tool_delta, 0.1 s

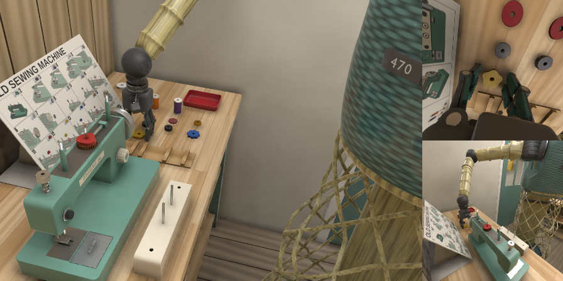R -172 674 976, 0 100 0, 98 0 -21, 56. Base. Camera 694, 5 58 81, 100 -9 0

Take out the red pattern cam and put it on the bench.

R500500496
